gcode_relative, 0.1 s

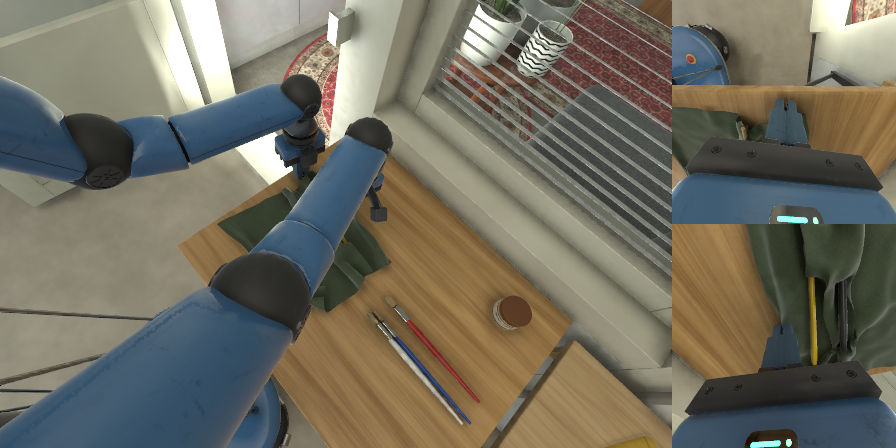R 591 9 33, 0 0 -100, -99 14 0, 2. L 572 159 16, 0 0 -100, 99 -16 0, 4. Base. Camera 293 -200 679, 35 27 -90, 76 -65 9

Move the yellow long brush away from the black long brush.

T1 G91 G1 X0.1 Y0.0 Z0.3 A0.0 B0.0 C0.0 S0.4
T2 G91 G1 X-0.2 Y0.6 Z1.3 A0.0 B0.0 C0.0 S0.0
